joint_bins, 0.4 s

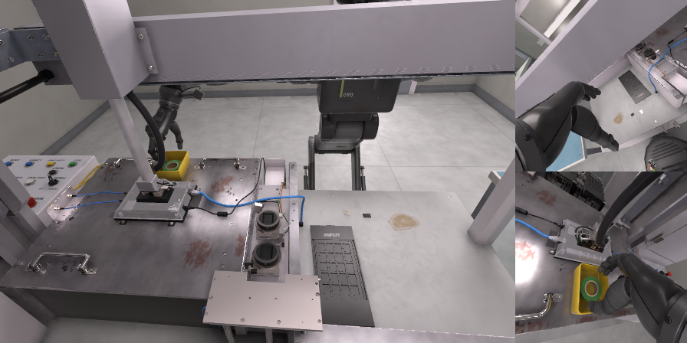R joints 112 93 -92 87 -104 70 -161, 421 -634 1024, 1 0 -100, 91 -42 1, 64, tips 15 7 125, 24 86 125, 6 86 125, -10 41 59, -22 41 54. L joints 135 11 -64 100 99 -115 92, 301 -24 1278, 0 0 -100, -100 0 0, 96, tips 15 12 123, 21 -106 124, 4 -106 125, -13 -107 122, -28 -104 102. Torso joints 261. Camera 1096 -268 1488, -78 -11 -62, -9 99 -6

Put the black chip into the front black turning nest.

130 128 133 132 127 135 131 170 128 128 128 128 128 128 128 128 128 128 128 131 128 128 130 128 128 128 128 128 128 128 255 128 128 128 128 128 128 128 128 128 128 128 128 128 128 128 128
